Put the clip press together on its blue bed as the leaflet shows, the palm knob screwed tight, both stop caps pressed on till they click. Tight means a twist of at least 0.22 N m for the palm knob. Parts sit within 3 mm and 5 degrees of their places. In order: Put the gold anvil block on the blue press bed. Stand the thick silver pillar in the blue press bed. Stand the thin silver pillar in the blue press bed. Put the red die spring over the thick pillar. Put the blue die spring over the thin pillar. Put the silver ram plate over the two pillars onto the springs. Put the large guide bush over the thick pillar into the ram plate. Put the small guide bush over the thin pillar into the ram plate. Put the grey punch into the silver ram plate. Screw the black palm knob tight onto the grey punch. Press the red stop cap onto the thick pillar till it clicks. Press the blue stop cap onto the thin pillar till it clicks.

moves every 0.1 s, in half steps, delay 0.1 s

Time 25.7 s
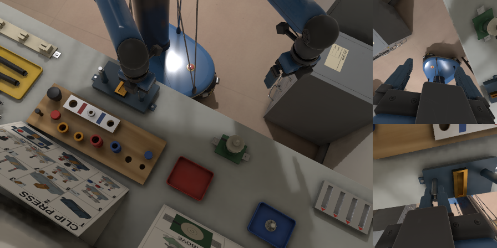C571 R480729352500600500411500546015e450673426 L586702354500600500407500464094e562663428

R500500500500500500516
hold
hold
hold
hold
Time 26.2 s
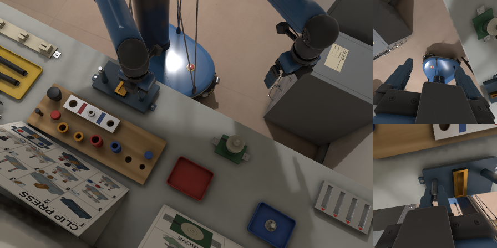C571 R480729352500600500411500546028e450673426 L586702354500600500407500464094e562663428

hold
R500490500
R498470500
R493456495
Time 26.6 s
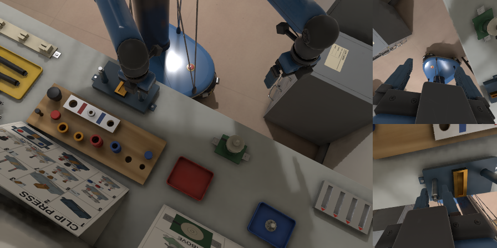C571 R480727352500600500411500546031e450673426 L586702354500600500407500464094e562663428

R482450480
R468456463500500500500
R452476447
R443496434500500500515
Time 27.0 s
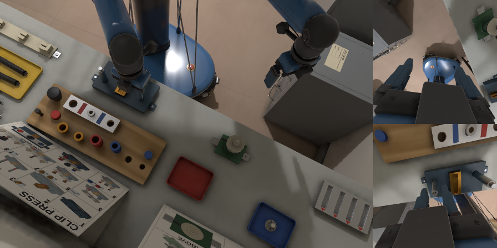C571 R476718347500600500411500546031e451673422 L586702354500600500407500464094e562663428

R438512428
R436522428
R434532429
R436536428
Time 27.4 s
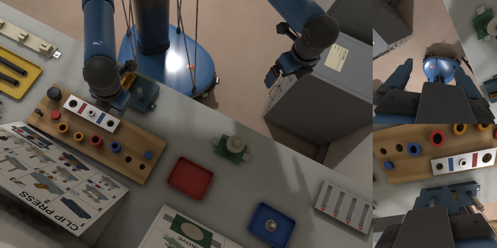C571 R461721330501600500411501546046e451670407 L586702354500600500407500464094e562663428

R441538434
R450536443
R466532461
R482524478
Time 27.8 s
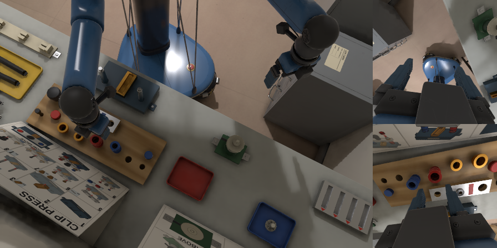C571 R450728317501600500411500546046e449668397 L586702354500600500407500464094e562663428

R493512493
hold
hold
hold
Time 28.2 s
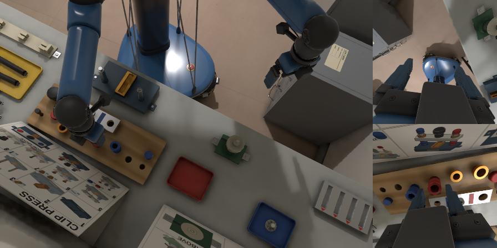C571 R447732314500600500411500546046e449666394 L586702354500600500407500464094e562663428

R502516498
R502532498
R502534500
R500528500500500500478
